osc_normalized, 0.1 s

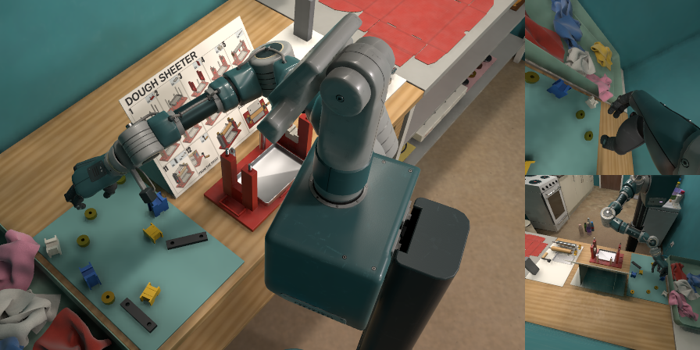R 602 -48 173, 32 -13 -94, 62 77 11, 42, tips 15 18 125, 23 75 126, 7 75 125, -10 40 67, -21 39 60. Base. Camera -39 460 1220, 25 -55 -80, -91 -41 0

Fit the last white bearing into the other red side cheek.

[0.080, 0.077, -0.043, -0.002, -0.006, -0.036, 0.13, 0.000, 0.000, 0.000, 0.000, 0.000, 0.000, 0.000, 0.000, 0.000, 0.000, 0.000, 0.000, 0.000, 0.000, 0.000, 0.000, 0.000, 0.000]
